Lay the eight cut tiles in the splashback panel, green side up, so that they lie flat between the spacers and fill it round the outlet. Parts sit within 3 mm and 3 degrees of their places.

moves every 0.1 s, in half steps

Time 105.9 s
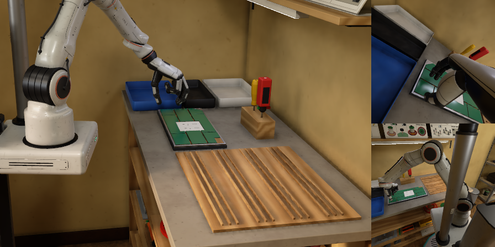C520 R486663776500600501599500512063t521525677i533609678m509609678r486557594l470555585e418540687

R478418494
R458404491
R438410485t500499500
R422426481
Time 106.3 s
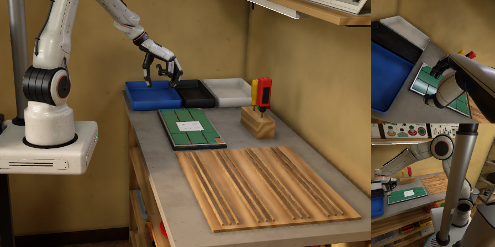C520 R475644774500600502599500512070t521521677i533612678m509613678r486557594l470555585e411533677

R418444479
R424464481
R442482485
R462492489
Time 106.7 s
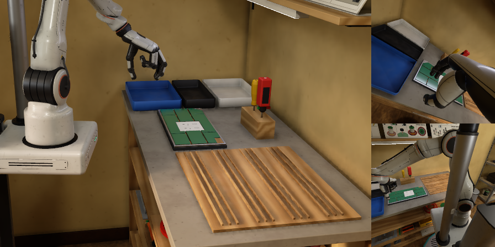C520 R461636770501600502599499512070t521521677i533612678m509613678r486557594l470555585e404529669

R478498492
hold
hold
hold
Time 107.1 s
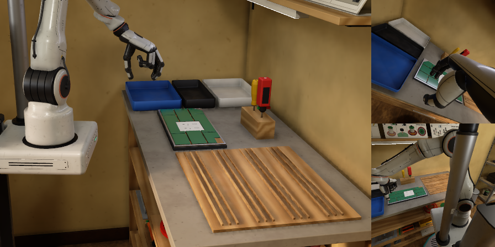C520 R459636770500600501599500512070t521521677i533612678m509613678r486557594l470555585e404528668

hold
hold
hold
hold
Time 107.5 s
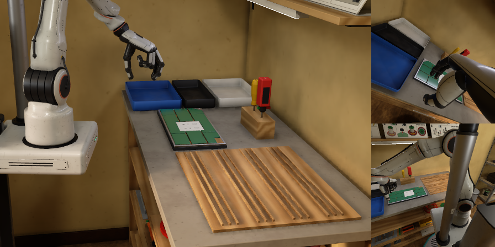C520 R459636770500600501599500512070t521521677i533612678m509613678r486557594l470555585e404528668

hold
hold
hold
hold
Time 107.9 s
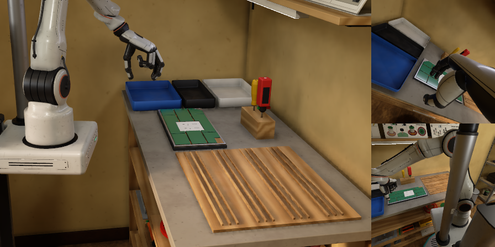C520 R459636770500600501599500512070t521521677i533612678m509613678r486557594l470555585e404528668

done
